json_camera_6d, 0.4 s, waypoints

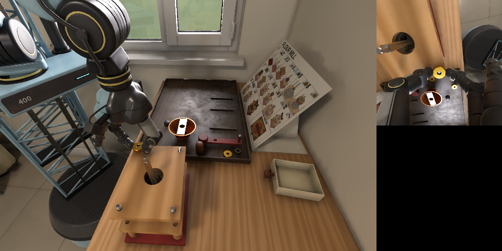R -132 49 469, 3 74 67, -93 -23 29, 25, tips 0 -25 175, 30 105 172, 0 23 178, -30 105 172. Camera 1364, -3 -75 -66
{"arm": {"position": [-0.132, 0.049, 0.469], "rotation": [-0.369, 0.635, -0.678, -0.929, -0.226, 0.294], "gripper": 0.025, "thumb": [0.000, -0.025, 0.175], "index": [0.030, 0.105, 0.172], "middle": [0.000, 0.023, 0.178], "ring": [-0.030, 0.105, 0.172]}}

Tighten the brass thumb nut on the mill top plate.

{"arm": {"position": [-0.132, 0.049, 0.469], "rotation": [-0.685, 0.504, -0.526, -0.728, -0.445, 0.521], "gripper": 0.010, "thumb": [0.000, -0.019, 0.173], "index": [0.030, 0.102, 0.174], "middle": [0.000, 0.011, 0.174], "ring": [-0.030, 0.108, 0.170]}}
